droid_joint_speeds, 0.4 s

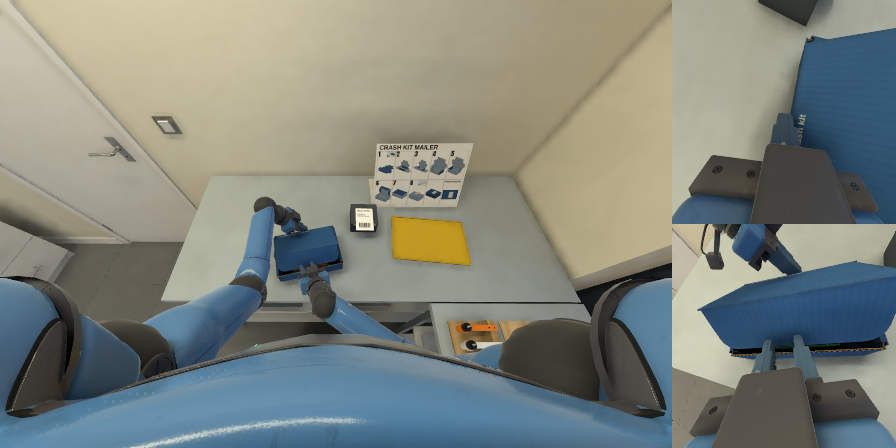R joints -57 -10 101 -33 -48 52, 398 105 121, 70 34 -62, 35 -93 -11, 28. L joints 4 21 65 30 -81 -83, 588 139 81, 12 -48 -87, -97 -24 -1, 0. Torso joints 843. Base. Head 0 58. Camera 99 0 904, 53 0 -85, 0 -100 0

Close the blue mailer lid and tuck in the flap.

[0.08, 0.24, -0.03, 0.36, -0.59, -0.27, 0.70, 0.00, 0.00, 0.00, 0.00, 0.00, 0.00, 1.00, 0.000, 0.000, 0.000, 0.000, 0.00, 0.00]
